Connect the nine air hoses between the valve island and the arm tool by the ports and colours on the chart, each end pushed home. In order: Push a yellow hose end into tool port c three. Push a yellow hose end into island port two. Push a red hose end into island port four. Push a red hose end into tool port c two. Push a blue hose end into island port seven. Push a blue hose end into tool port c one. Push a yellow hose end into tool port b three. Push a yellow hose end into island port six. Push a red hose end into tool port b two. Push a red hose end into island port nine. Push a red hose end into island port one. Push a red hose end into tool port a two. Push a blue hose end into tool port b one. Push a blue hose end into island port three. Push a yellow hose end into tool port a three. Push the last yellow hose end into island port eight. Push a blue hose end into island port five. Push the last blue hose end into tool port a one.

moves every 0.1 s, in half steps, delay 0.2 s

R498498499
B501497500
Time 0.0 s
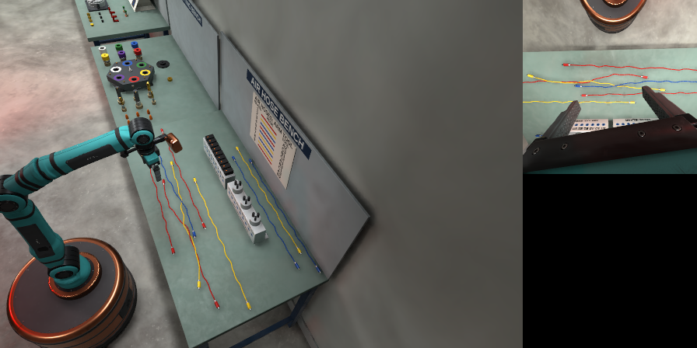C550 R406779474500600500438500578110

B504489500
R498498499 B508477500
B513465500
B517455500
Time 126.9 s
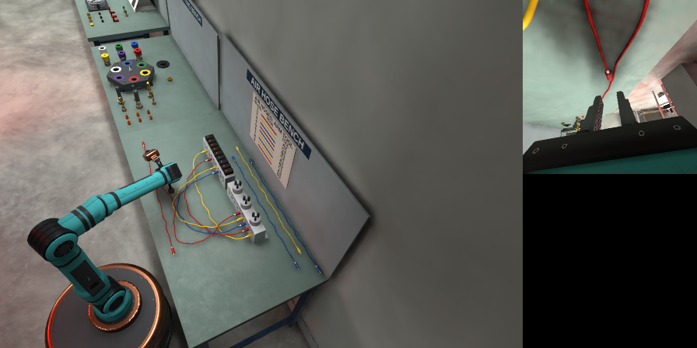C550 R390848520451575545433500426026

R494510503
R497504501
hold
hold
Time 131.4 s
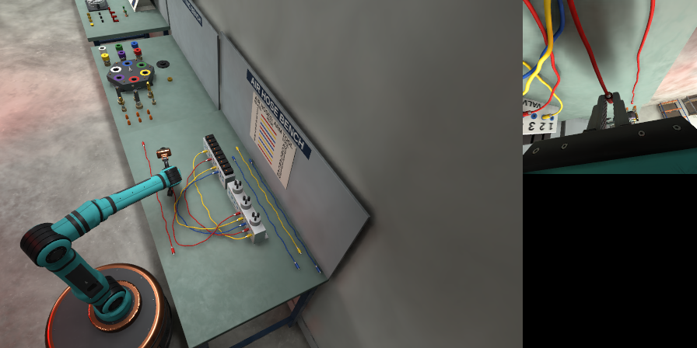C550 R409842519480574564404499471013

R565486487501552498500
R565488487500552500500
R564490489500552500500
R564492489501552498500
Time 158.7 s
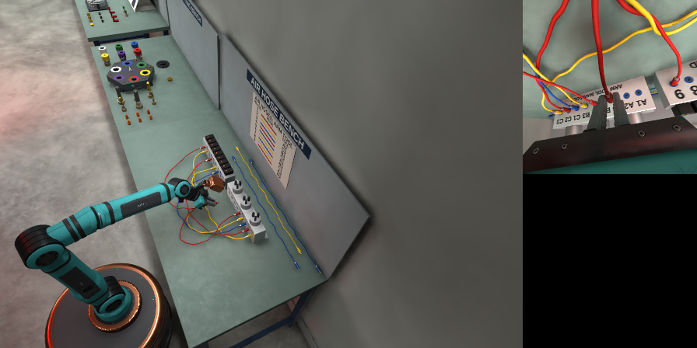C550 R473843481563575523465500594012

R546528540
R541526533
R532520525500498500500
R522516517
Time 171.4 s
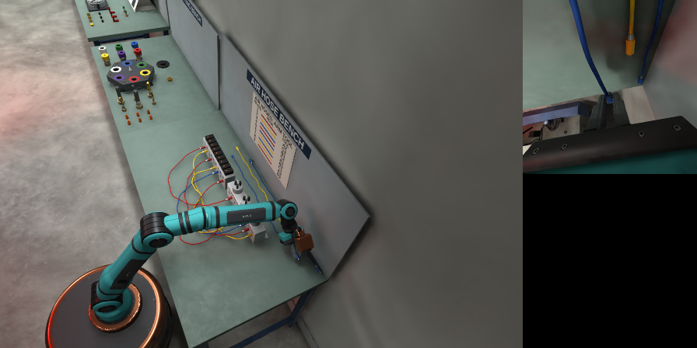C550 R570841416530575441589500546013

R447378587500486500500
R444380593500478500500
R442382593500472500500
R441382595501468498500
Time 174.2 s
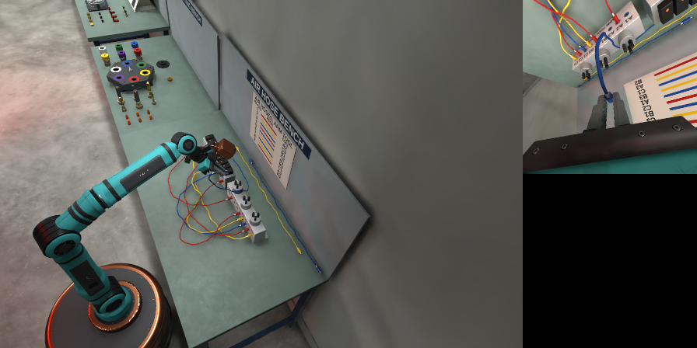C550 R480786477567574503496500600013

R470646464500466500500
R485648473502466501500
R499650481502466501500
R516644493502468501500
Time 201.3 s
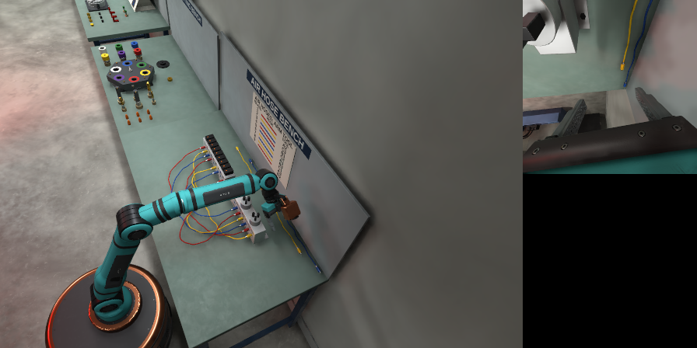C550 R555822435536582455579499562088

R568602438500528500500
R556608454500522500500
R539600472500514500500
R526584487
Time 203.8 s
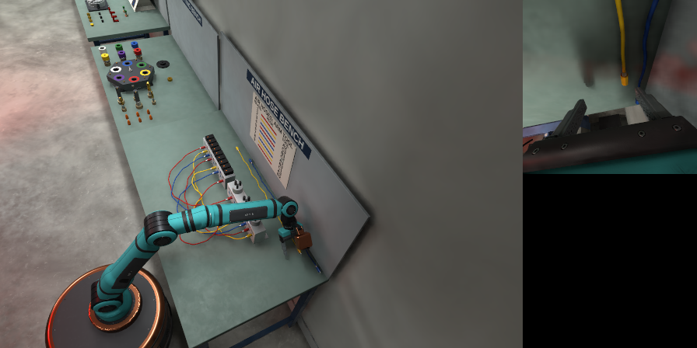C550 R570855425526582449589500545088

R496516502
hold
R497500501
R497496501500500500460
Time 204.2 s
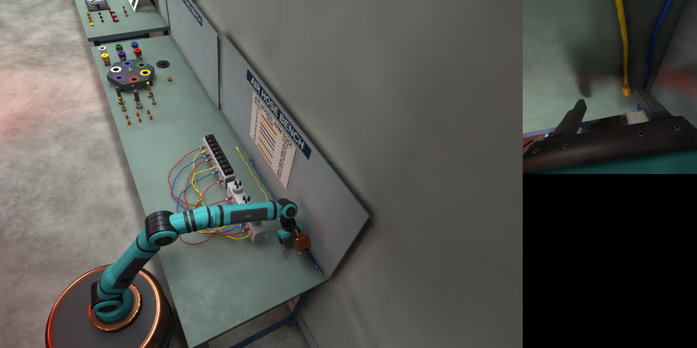C550 R570859425526582449589500545088

R498496499500500500460
R498496499500500500460
R497498501500500500464
hold
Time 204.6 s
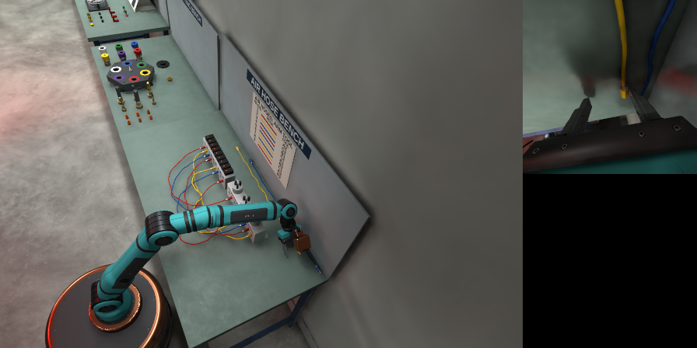C550 R570859425526582449589500545046

hold
hold
R498500499
R498504499
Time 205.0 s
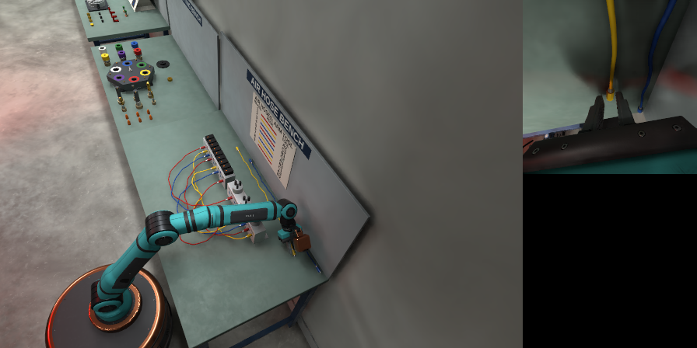C550 R570860425526582449589500545022

R498506499
hold
R497502501
hold
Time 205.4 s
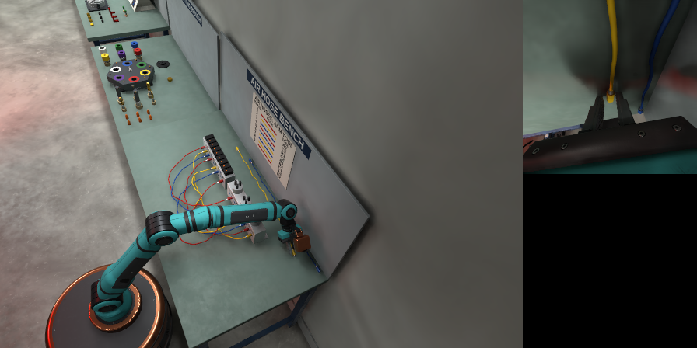C550 R570861425526582449589500545022

R497498501500500500478
hold
hold
hold
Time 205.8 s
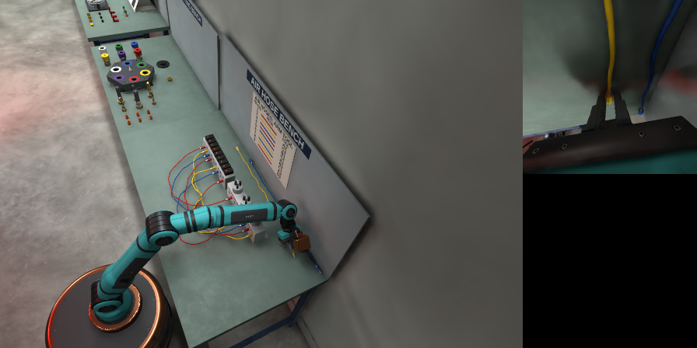C550 R570861425526582449589500545013

R497488501
R496474502
R493460505
R491450508
R491454508
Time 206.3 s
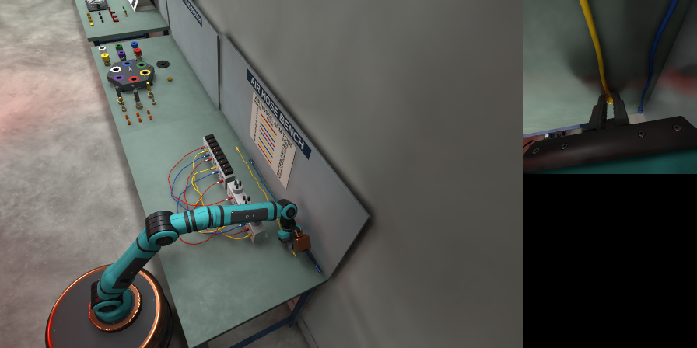C550 R570858425526582449589500545012

R493468508
hold
hold
hold
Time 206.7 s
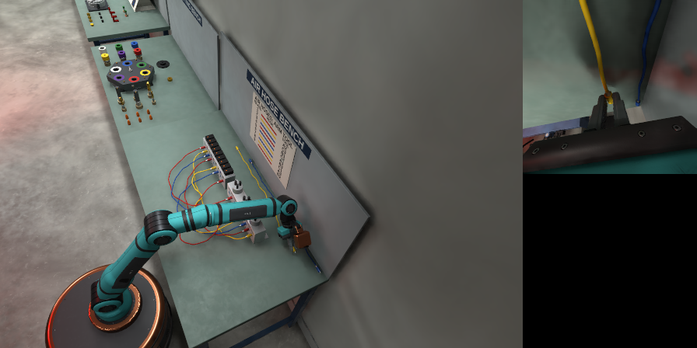C550 R569853426526582449589500545012

hold
R492470509
R485444522
R475410539
R465390553
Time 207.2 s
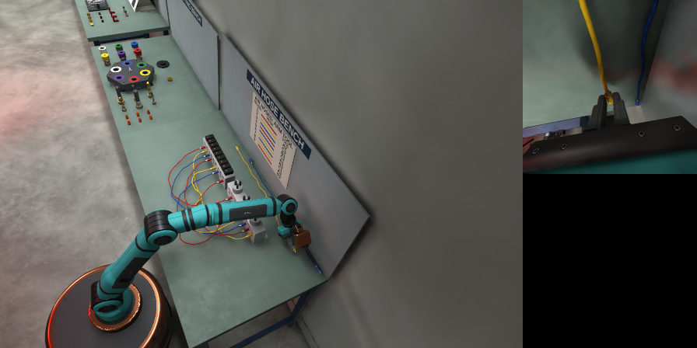C550 R569849428526582449589500545013

R458380566500498500500
R453376574500496500500
R449378581498490499500
R447380585498484499500
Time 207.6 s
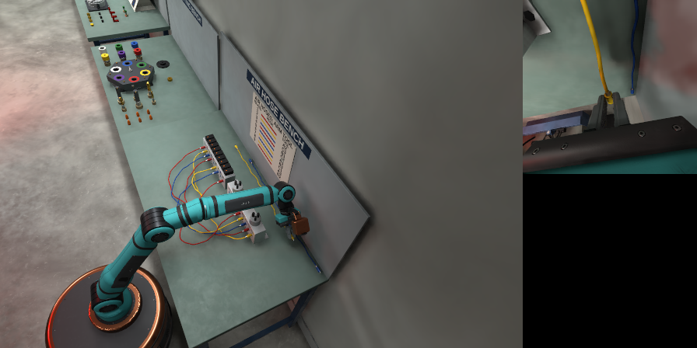C550 R563831438526582449589500546013

R442382589498478499500
R439382590498472499500
R437386593498468499500
R436388595499466497500
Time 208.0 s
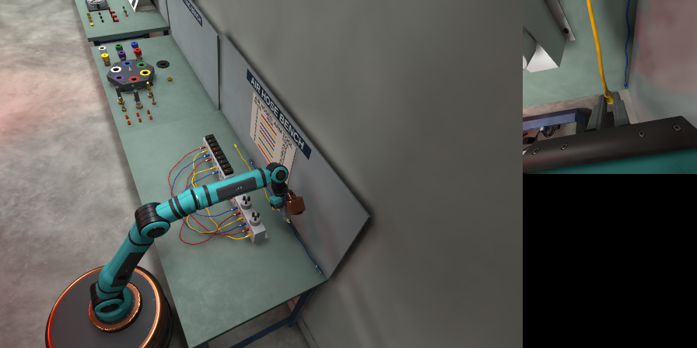C550 R555816450532581451584500554013

R433390597499466497500
R432394599499466497500
R429398600499466497500
R426400601499466497500
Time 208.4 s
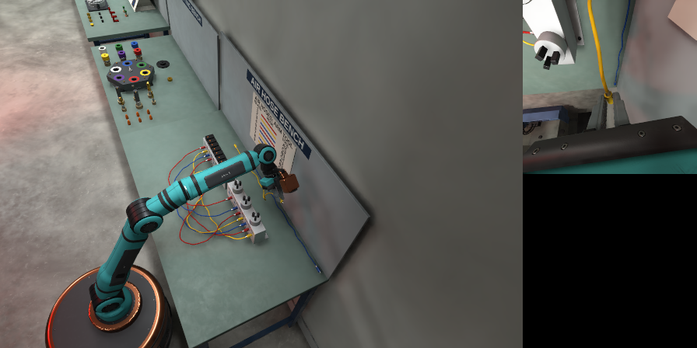C550 R546799465541581457573500569013

R423402601499466497500
R422406600498464499500
R415410599498464499500
R409412598499464497500
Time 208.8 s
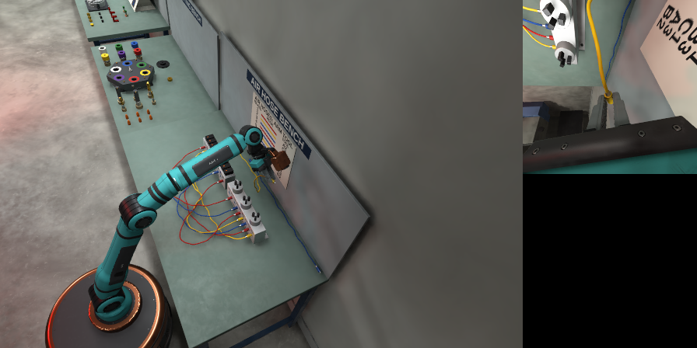C550 R534784481549580464559500581013

R400418594499466497500
R390424587499466497500
R379436574499466497500
R367450555501466498500
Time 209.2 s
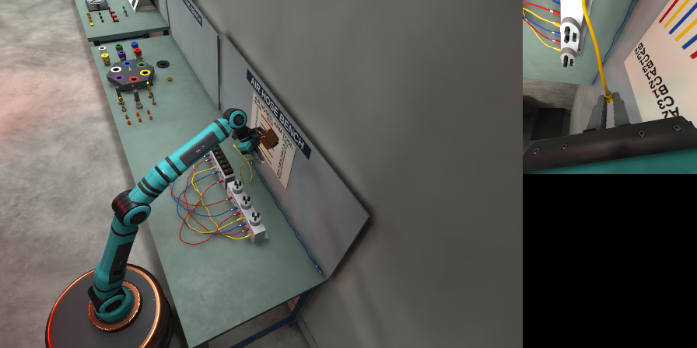C550 R518770497557578475541500591013

R357472524501466498500
R355498495501466498500
R363530465501466498500
R374556446501466498500
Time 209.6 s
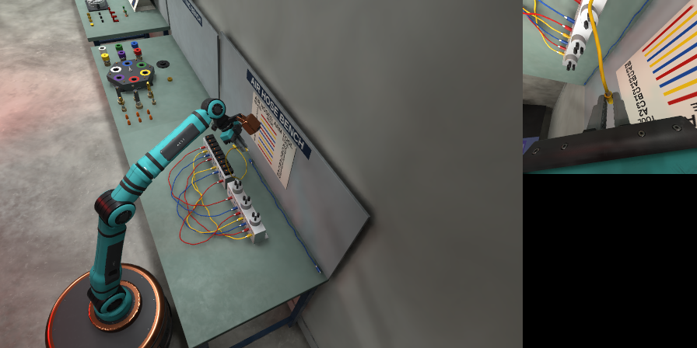C550 R496766502562577485524500597013

R391578433501466498500
R404594426501466498500
R417606427500466500500
R430618430500466500500
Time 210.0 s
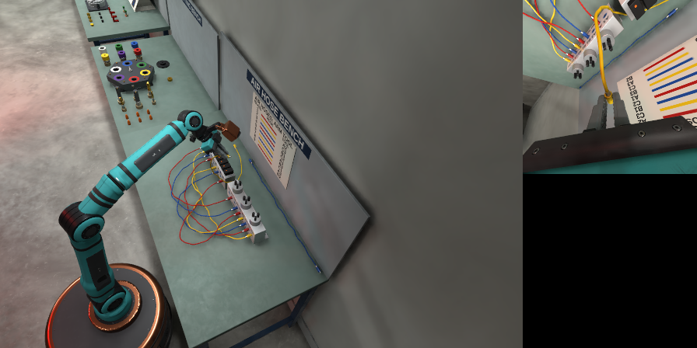C550 R481776493564576495508500600013

R442626437500466500500
R454634444501466498500
R466638451501466498500
R478644458501466498500
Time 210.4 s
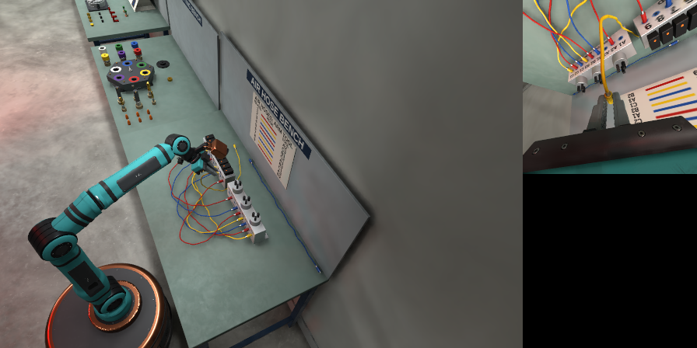C550 R471795483565576507489500599013

R494646466501466498500
R505648475501466498500
R521644484501468498500
R534638494501470498500
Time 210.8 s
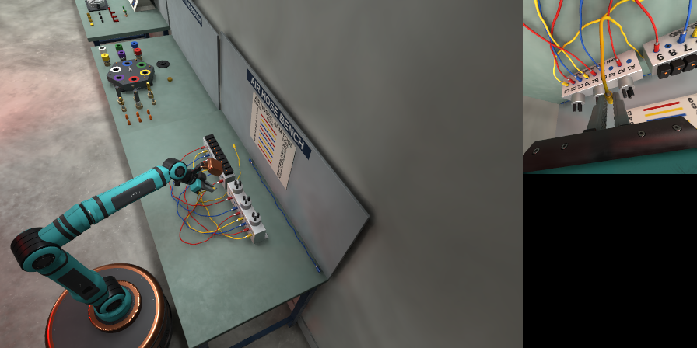C550 R470821478563575520469500595013

R544622507503476499500
R552606514503482499500
R552586518501488498500
R550568522
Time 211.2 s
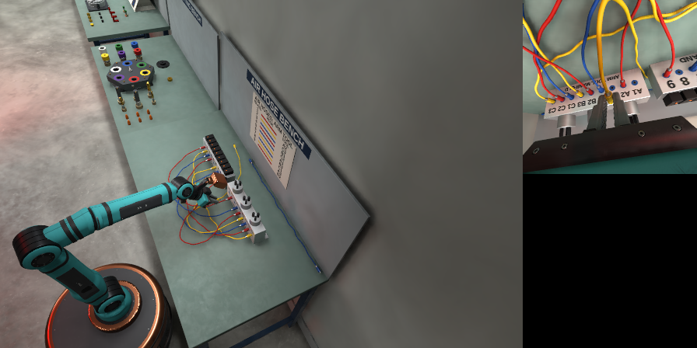C550 R476838478560575528458500591013

R545552521
R542540519
R535530515
R527520513
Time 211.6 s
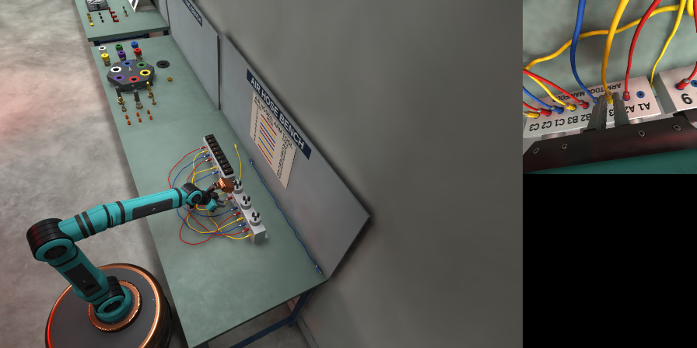C550 R483848482560574530455500589013

R518512508
R510506506
hold
hold
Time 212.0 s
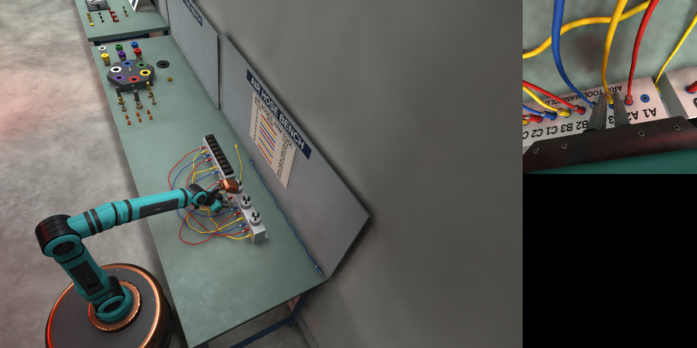C550 R487851483560574530455500589013

hold
hold
hold
hold
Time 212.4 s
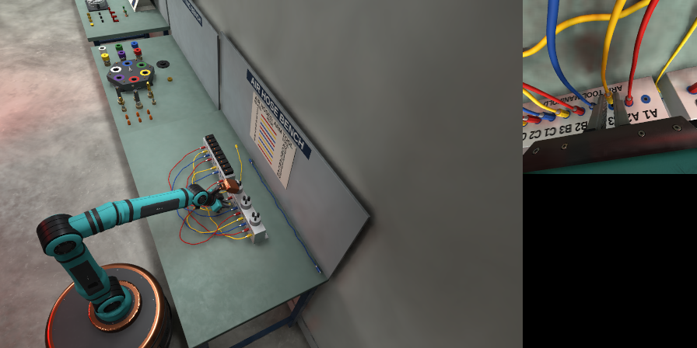C550 R488852484560574530455500589013

R499498497
hold
hold
hold
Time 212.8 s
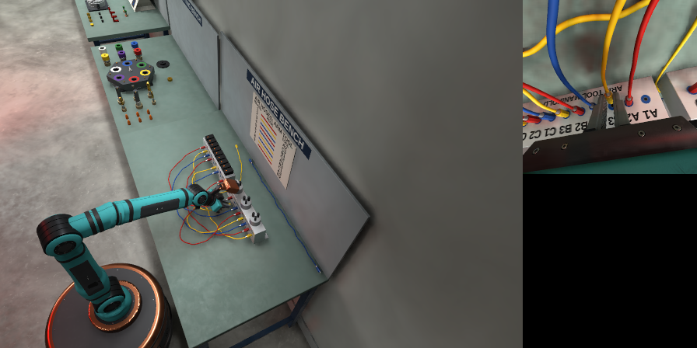C550 R488852484560574530455500589013

hold
R502498501500500500505
R504496500
R508496502
R510496503
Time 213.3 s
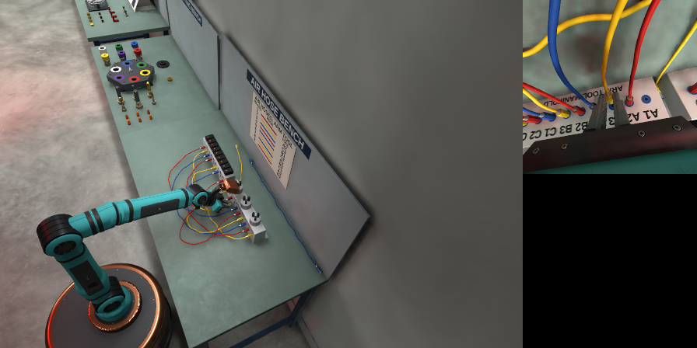C550 R488852484560574530455500589013

R510496503
R511496504
R511494504
R511494504
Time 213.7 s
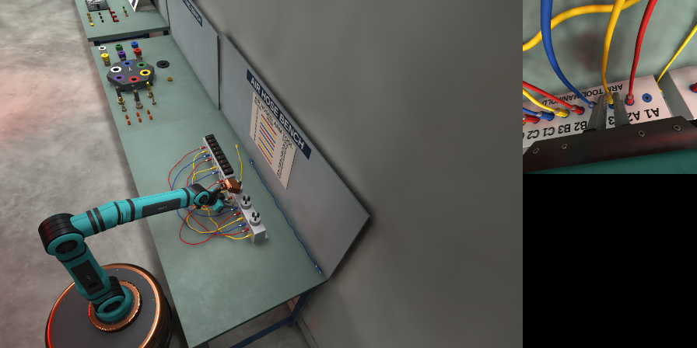C550 R489852484560574530455500589013

R510496503
R508496502
R509496501
R506492501
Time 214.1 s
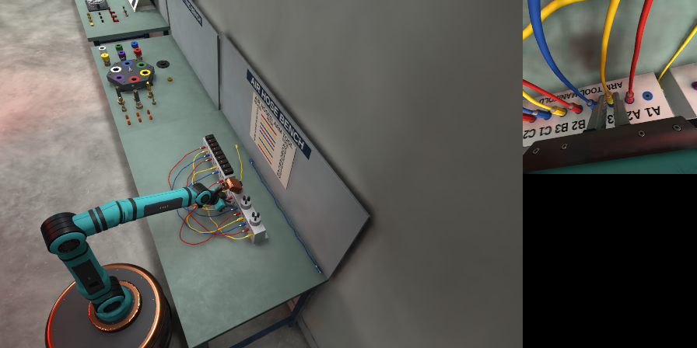C550 R491851485560575530455500589013

R507492500
R509492501
R512492503
R514494504502500497500
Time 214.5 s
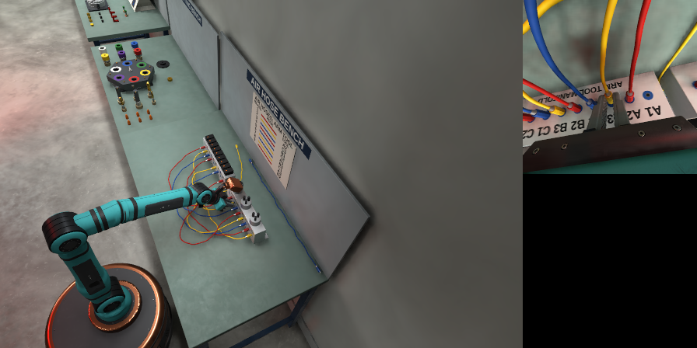C550 R492851485559575530455500589013

R516494505
R516494505
R514496504
R499498497500500500500
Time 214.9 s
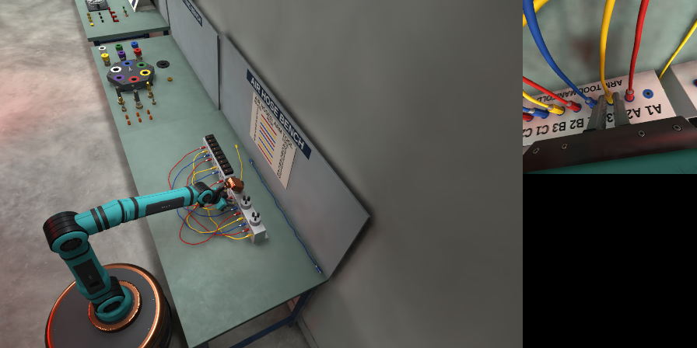C550 R493851486559575530454500589013

R499498497501500498500
hold
hold
hold
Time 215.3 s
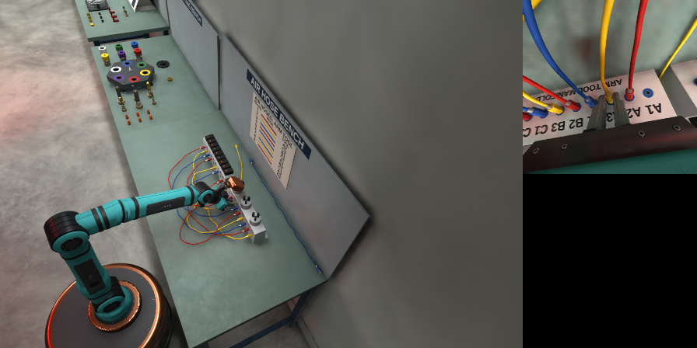C550 R493850486558575530454500589013

hold
R500496496502502497500
R499496495
hold
hold
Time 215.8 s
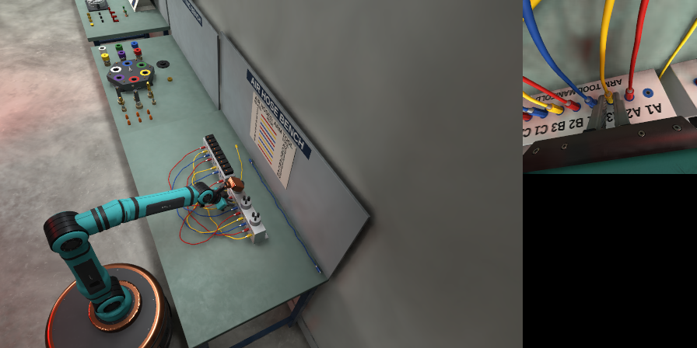C550 R493851486559574531455500589013

hold
R498498499500500500500
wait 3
R499498497500500500515
R499498497500500500508
R499496497
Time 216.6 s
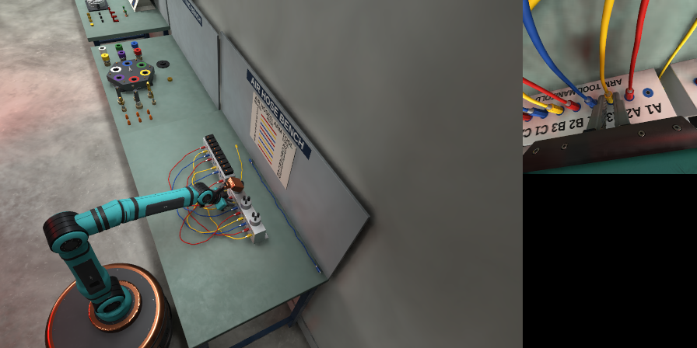C550 R493851486559574531455500589014

R493482496
R485462494
R476432498498498499500
R470406508498492499500
